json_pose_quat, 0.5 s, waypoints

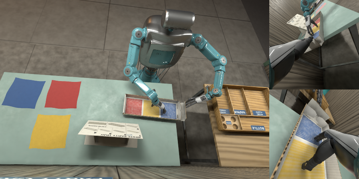R 551 -3 815, 7 -1 -100, 43 90 2, 96, tips 16 -11 122, 21 105 124, 4 106 125. L 498 327 854, 8 -11 -99, -39 91 -13, 31, tips 55 -104 74, 28 -146 94, 4 -153 103. Base. Camera 960 -376 2076, -42 11 -90, 0 99 13
{"right": {"position": [0.551, -0.003, 0.815], "rotation": [0.036, 0.221, 0.975, 0.004], "gripper": 0.096, "thumb": [0.016, -0.011, 0.122], "index": [0.021, 0.105, 0.124], "middle": [0.004, 0.106, 0.125]}, "left": {"position": [0.498, 0.327, 0.854], "rotation": [0.028, -0.199, 0.978, -0.061], "gripper": 0.031, "thumb": [0.055, -0.104, 0.074], "index": [0.028, -0.146, 0.094], "middle": [0.004, -0.153, 0.103]}, "base": [0.000, 0.000, 0.000]}

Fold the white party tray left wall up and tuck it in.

{"right": {"position": [0.547, -0.007, 0.798], "rotation": [0.024, 0.221, 0.975, -0.015], "gripper": 0.086, "thumb": [0.019, -0.009, 0.122], "middle": [0.005, 0.099, 0.127]}, "left": {"position": [0.501, 0.299, 0.870], "rotation": [0.017, -0.165, 0.985, -0.036], "gripper": 0.029, "index": [0.027, -0.144, 0.095], "middle": [0.004, -0.156, 0.100]}}
